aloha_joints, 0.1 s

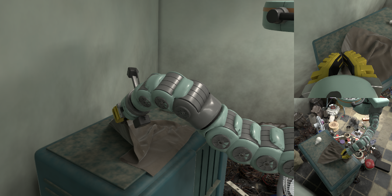R joints 14 23 19 15 -19 -30 -146, 605 -453 129, 7 -79 -61, -100 -8 -1, 2. Torso joints 580. Camera 867 180 427, -44 -83 -34, -88 47 0
[0.246, 0.397, 0.325, 0.259, -0.324, -0.518, -2.544, 0.02, 0.580]

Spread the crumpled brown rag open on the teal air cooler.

[0.204, 0.415, 0.323, 0.238, -0.410, -0.539, -2.460, 0.06, 0.580]
